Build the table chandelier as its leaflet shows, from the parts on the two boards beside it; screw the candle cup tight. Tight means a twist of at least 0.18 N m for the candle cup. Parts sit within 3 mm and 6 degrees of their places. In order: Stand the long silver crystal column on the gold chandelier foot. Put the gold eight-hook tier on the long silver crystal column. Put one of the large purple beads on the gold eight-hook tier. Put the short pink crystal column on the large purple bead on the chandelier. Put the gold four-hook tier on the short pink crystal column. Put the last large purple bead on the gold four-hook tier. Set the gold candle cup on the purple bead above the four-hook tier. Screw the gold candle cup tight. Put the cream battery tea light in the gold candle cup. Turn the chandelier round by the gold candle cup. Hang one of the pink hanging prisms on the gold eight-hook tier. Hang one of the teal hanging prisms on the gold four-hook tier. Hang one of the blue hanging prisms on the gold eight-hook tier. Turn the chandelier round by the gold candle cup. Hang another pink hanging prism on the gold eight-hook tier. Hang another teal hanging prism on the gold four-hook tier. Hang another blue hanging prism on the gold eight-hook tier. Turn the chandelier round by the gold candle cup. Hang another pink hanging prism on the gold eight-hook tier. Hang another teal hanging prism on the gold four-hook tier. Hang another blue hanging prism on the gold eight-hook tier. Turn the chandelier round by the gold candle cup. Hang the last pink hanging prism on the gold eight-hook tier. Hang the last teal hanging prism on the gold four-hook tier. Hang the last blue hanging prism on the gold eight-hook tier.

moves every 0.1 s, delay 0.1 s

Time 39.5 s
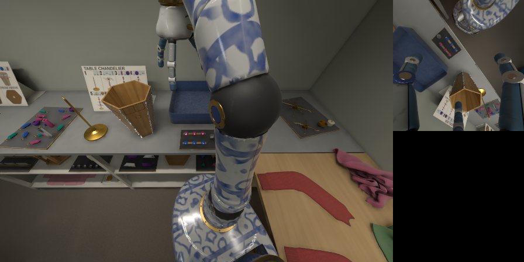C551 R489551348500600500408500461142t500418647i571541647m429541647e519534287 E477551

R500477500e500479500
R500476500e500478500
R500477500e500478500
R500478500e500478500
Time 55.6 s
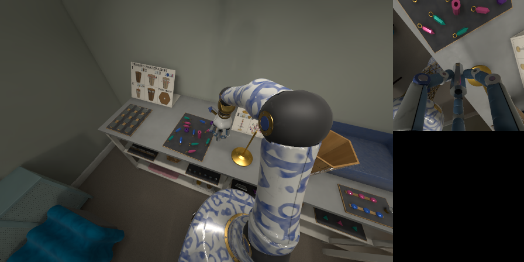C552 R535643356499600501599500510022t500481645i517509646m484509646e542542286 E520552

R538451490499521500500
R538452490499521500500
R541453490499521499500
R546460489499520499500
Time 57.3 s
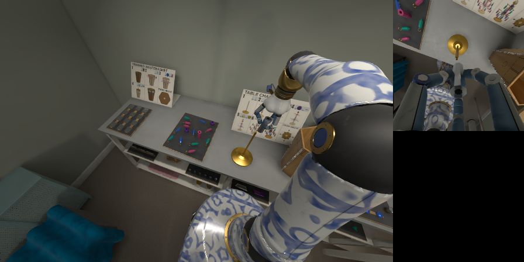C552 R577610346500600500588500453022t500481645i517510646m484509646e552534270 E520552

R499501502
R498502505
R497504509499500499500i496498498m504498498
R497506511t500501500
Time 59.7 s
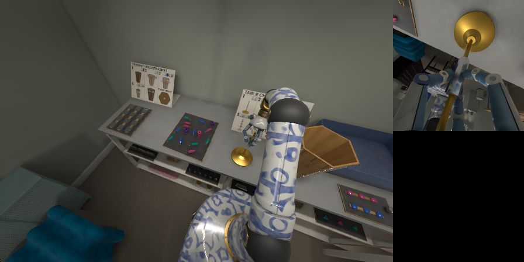C552 R576656350472583453588503453024t500480646i516510645m482511647e564566313 E520552

R499539499i496498499
R499537499m508494496
R499529499m507494496
R499520499
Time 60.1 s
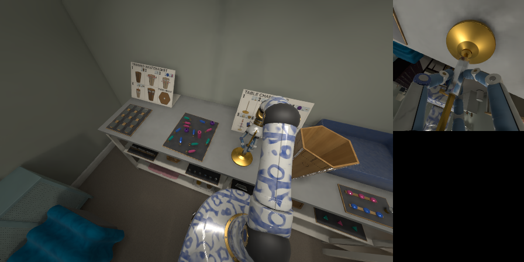C552 R576672350472583453588503453024t500480646i517510645m482511647e565574318 E520552

R499512499
R499506499
hold
hold
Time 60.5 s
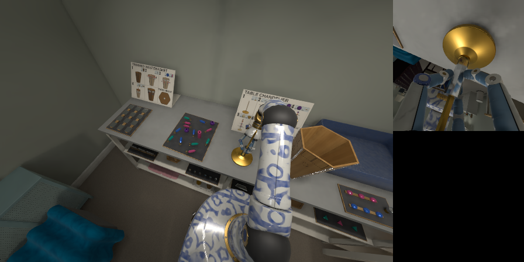C552 R576676351472584453588503453024t500480646i516510645m481510647e566577320 E520552

R498502500
hold
R500500500m509496496
hold
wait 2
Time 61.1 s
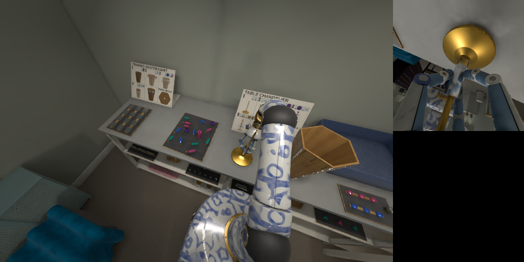C552 R576676351472584453588503453024t500480646i516510645m482511647e566578320 E520552

R500500500i497498499
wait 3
Ri497498500
R499501500t500501499i499499500m504498498
R498502500t500499500i500500499m499500500
Ri501500500
R499502499t500498500i502501500m499501500
Rt500497500i503501501m498501500
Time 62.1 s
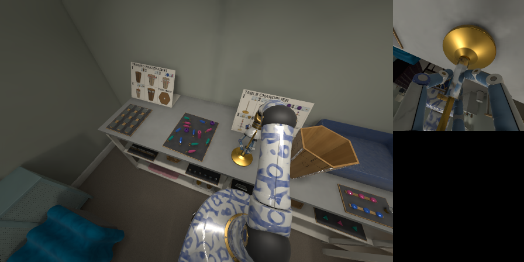C552 R576677351472584453588503453027t500480646i517511645m480511647e566578320 E520552

R500499500t500496500i504501500m497502500
R503498503t500491501i510504501m493504500
R509496507t500487501i515507501m490506500
R519490514i510505501
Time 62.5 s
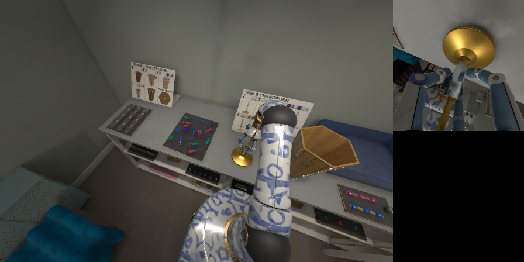C552 R577676351472584453588503453039t500473647i523514646m476514647e566578320 E520552

R525484521t500499500i501500501m499500500
R524478526502496502500t500499499i501500500m498501499
R516474527505489505500t500501499i499500500m500500499
R489476518510478509500t500499500
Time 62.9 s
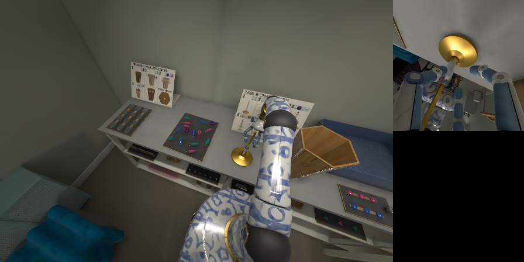C552 R586668361472584453590506457052t500467647i529517647m471517647e571585321 E520552

R462480507514469512500
R448480502516465513500t500503499i495497499m505497499
R448481502516464514500t500502500i498499500m501499501
R449481501515464513500i498499500m501500500
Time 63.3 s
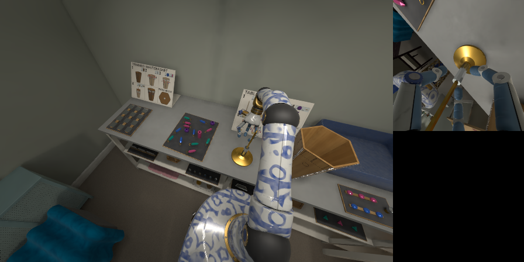C552 R571660365477589460596527505049t500467646i528516646m472516646e566575319 E520552

R449480500514463512500t500504499i496497499m503498499
R449477497513463511500t500500501i500499500m501500500
R452475495513463510500t500503499i496498499m504498499
R454472493513462509500t500500501i500500501m500500501
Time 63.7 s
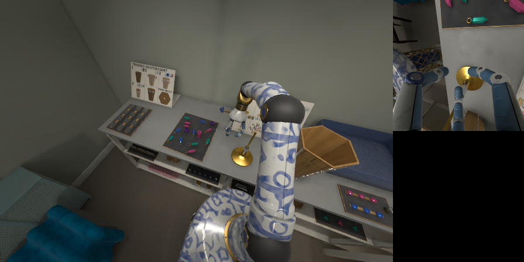C552 R549651364482593467572535560044t500469646i526514646m474515646e557562311 E520552

R454470491512461509500t500501500i499500500m501500500
R454470490511461508500t500504499i495497499m504497499
R454470490510461507500t500504500i497498500m503498500
R455471491510461506500m503498501
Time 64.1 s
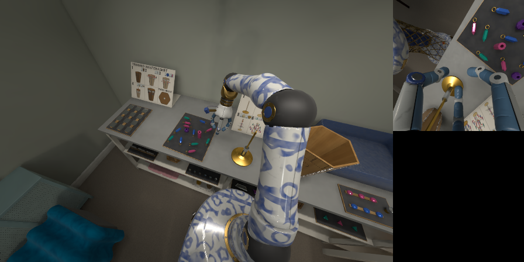C552 R529638360488596476520526594039t500472646i523513646m476514646e551551301 E520552

R455471491510461506500t500501500m500500501
R455471490509461505500t500504498i494497498m505497498
R455471490508460503500t500503500i498499500m503499500
R455470491508460502500t500502500i497499499m503498499
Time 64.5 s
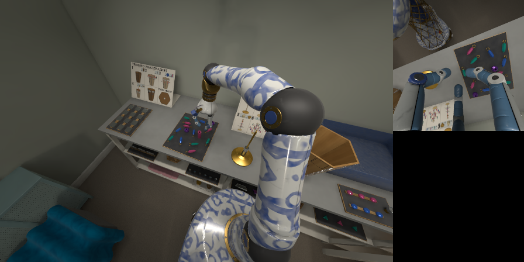C552 R509625356492598485460511591031t500476645i520511645m479512645e546546294 E520552

R455471490507460502500t500499501i501501501m499501501
R454471490507460501500t500500501i499499500m501499500
R455471491507460500500t500503499i495497499m505497499
R457473491506462500500t500501500i500499500m501500500
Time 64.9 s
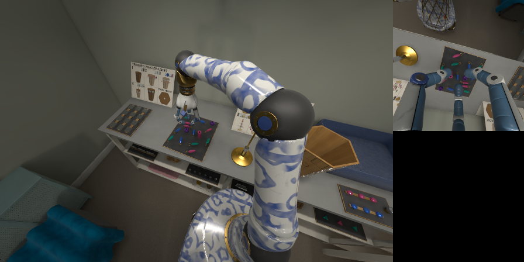C552 R489613352498600493415502552030t500476646i519511646m480511646e539544291 E520552

R462476491505466500500i502501501m499501501
R474483494504477500500
R485491497502487500500
R494497499
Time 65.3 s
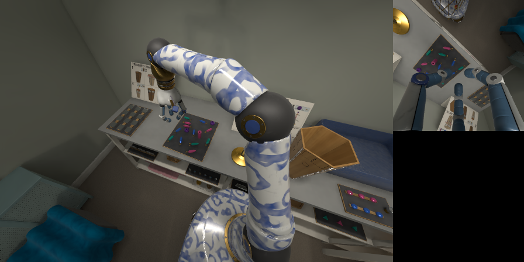C552 R476603349500600500401500511029t500477646i519511646m481512646e533546291 E520552

R499499500500499500500
hold
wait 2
B501495495
B503486485
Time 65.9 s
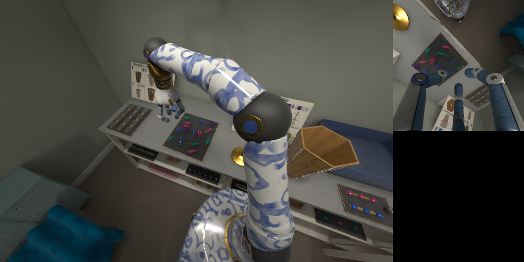C552 R475603349500600500400500508030t500477646i520511646m481512647e532546292 E520552

B506476475
B508467466
B509458457
B510451449
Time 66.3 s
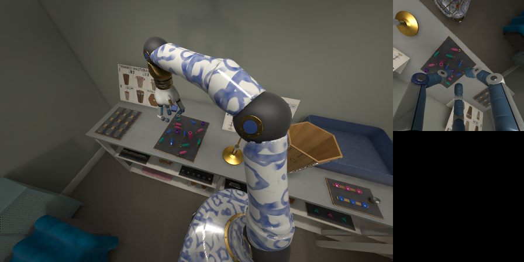C552 R475603349500600500400500508030t500477646i520511646m480512647e533546292 E520552

B511445442
B512439436
B512436433
B512434432
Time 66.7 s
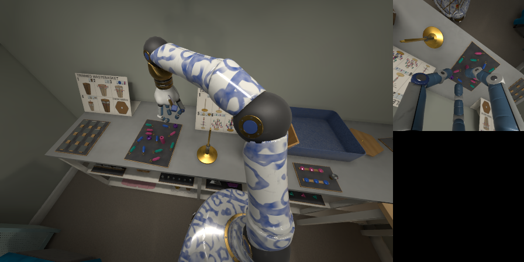C552 R475603349500600500400500508030t500477646i520511646m480512647e532546291 E520552

B513433432
B513434432
B512437434
B511442440
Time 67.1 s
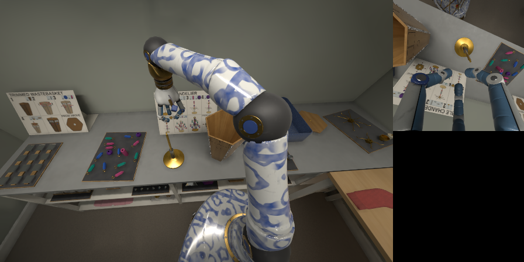C552 R475603349500600500400500508030t500477646i520511646m480512647e532546291 E520552

B510448446
B510454452
B508463461
B506472471
